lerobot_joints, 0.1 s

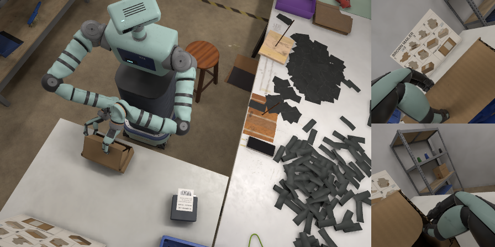R joints 87 36 -105 117 118 154 -38, 529 -102 849, 91 30 -29, 32 -95 1, 2, tips 12 30 105, 18 45 106, 4 45 105. L joints 71 32 -51 112 61 -118 110, 552 25 903, 22 -2 -97, -97 5 -22, 39, tips 13 -14 104, 18 -66 105, 4 -66 105. Torso joints 174. Base. Camera 819 379 1992, -42 -4 -91, -30 95 10
{"right_j1.pos": 86.8, "right_j2.pos": 36.2, "right_j3.pos": -105.0, "right_j4.pos": 117.3, "right_j5.pos": 118.3, "right_j6.pos": 154.2, "right_j7.pos": -37.9, "right_grip.pos": 3, "right_thumb_x.pos": 12.2, "right_thumb_y.pos": 30.1, "right_thumb_z.pos": 104.5, "right_index_x.pos": 18.2, "right_index_y.pos": 45.4, "right_index_z.pos": 105.6, "right_middle_x.pos": 3.5, "right_middle_y.pos": 44.5, "right_middle_z.pos": 104.7, "left_j1.pos": 70.9, "left_j2.pos": 32.3, "left_j3.pos": -51.3, "left_j4.pos": 112.3, "left_j5.pos": 60.7, "left_j6.pos": -117.9, "left_j7.pos": 109.5, "left_grip.pos": 48, "left_thumb_x.pos": 12.6, "left_thumb_y.pos": -14.5, "left_thumb_z.pos": 104.5, "left_index_x.pos": 17.8, "left_index_y.pos": -65.5, "left_index_z.pos": 105.5, "left_middle_x.pos": 3.7, "left_middle_y.pos": -66.2, "left_middle_z.pos": 105.2, "t1.pos": 173.7, "forward.pos": 0.0, "left.pos": 0.0, "turn_left.pos": 0.0}

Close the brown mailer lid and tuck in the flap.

{"right_j1.pos": 90.0, "right_j2.pos": 34.9, "right_j3.pos": -108.9, "right_j4.pos": 119.5, "right_j5.pos": 115.9, "right_j6.pos": 160.8, "right_j7.pos": -39.1, "right_grip.pos": 7, "right_thumb_x.pos": 12.2, "right_thumb_y.pos": 28.6, "right_thumb_z.pos": 104.5, "right_index_x.pos": 18.1, "right_index_y.pos": 46.6, "right_index_z.pos": 105.4, "right_middle_x.pos": 3.5, "right_middle_y.pos": 47.1, "right_middle_z.pos": 104.7, "left_j1.pos": 70.8, "left_j2.pos": 32.3, "left_j3.pos": -51.3, "left_j4.pos": 112.2, "left_j5.pos": 60.8, "left_j6.pos": -117.8, "left_j7.pos": 109.4, "left_grip.pos": 44, "left_thumb_x.pos": 12.7, "left_thumb_y.pos": -15.9, "left_thumb_z.pos": 104.3, "left_index_x.pos": 17.8, "left_index_y.pos": -62.9, "left_index_z.pos": 105.4, "left_middle_x.pos": 3.7, "left_middle_y.pos": -65.1, "left_middle_z.pos": 105.1, "t1.pos": 173.4, "forward.pos": -0.1, "left.pos": -0.1, "turn_left.pos": 0.0}
